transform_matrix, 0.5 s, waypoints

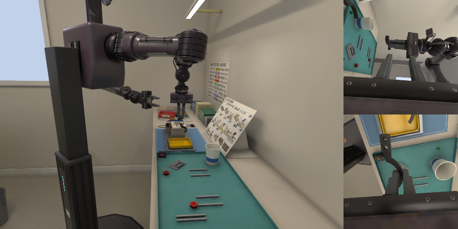R 316 -322 1089, 0 0 -100, 67 -74 0, 9. L 350 -109 1129, 0 -100 0, 0 0 100, 34. Base. Camera -413 -919 1349, 72 65 -26, 67 -74 2
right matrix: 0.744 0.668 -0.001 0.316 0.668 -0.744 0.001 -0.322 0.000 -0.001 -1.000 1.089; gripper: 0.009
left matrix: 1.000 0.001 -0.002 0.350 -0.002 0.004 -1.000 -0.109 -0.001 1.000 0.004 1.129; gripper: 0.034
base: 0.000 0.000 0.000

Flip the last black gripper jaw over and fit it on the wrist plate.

right matrix: 0.374 0.927 0.000 0.346 0.927 -0.374 0.006 -0.272 0.005 -0.002 -1.000 1.114; gripper: 0.007
left matrix: 1.000 0.001 -0.002 0.349 -0.002 0.003 -1.000 -0.109 -0.001 1.000 0.003 1.129
